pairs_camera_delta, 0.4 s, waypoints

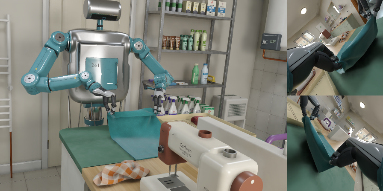R -161 83 1537, 22 98 3, 82 -17 -55, 2, tips 14 33 125, 19 49 125, 4 51 125. L 70 86 1635, -7 99 -13, -1 13 99, 3, tips 18 -32 126, 21 -51 126, 3 -48 126. Base. Camera 1417, 7 -97 -21

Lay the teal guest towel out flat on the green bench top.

R: position x=-38 y=+52 z=+80 rotation rx=+4.6 ry=-7.5 rz=+6.2 grip=-2 thumb thumb_x=+3 thumb_y=+21 thumb_z=-7 index index_x=+1 index_y=-13 index_z=-5 middle middle_x=+1 middle_y=-6 middle_z=-3 | L: position x=-34 y=+52 z=+70 rotation rx=+7.7 ry=+5.6 rz=+0.8 grip=-3 thumb thumb_x=-1 thumb_y=-22 thumb_z=-7 index index_x=-2 index_y=+13 index_z=-5 middle middle_x=+1 middle_y=+6 middle_z=-3 | base forward=+0 left=+0 turn_left=+0.0
